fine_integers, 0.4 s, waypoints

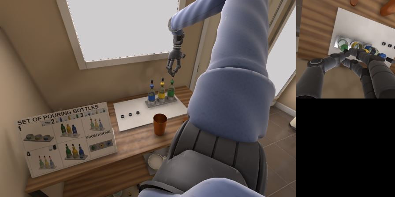R 447 -969 264, -2 14 -99, 42 90 12, 0, tips 0 -11 175, 15 16 178, -15 0 174. Base. Head -57 36. Camera 101 -84 704, 44 -67 -59, -84 -54 0
44719,-96939,26388,-6610,-30104,-2093,0,0,-1140,17512,1517,1627,17833,-1517,-22,17394,0,0,0,-9947,6297

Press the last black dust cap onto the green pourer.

44779,-96919,25286,-6609,-30105,-2103,0,0,376,16806,1517,-753,16746,-1517,-667,17072,0,5,5,-9919,6288
